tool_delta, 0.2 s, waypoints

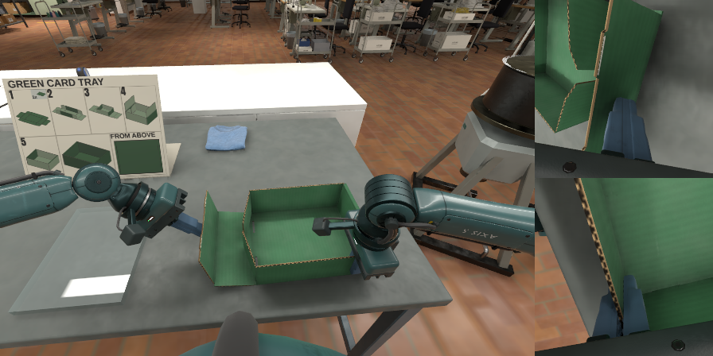R 178 455 247, 3 100 7, -11 -7 99, 2. L -143 420 310, 68 73 8, -73 68 -8, 0. Base. Head -6 41. Camera 495, 0 66 75, 100 0 0

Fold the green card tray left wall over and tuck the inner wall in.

R501501505500500500498 L500479501494500500501 B500500500
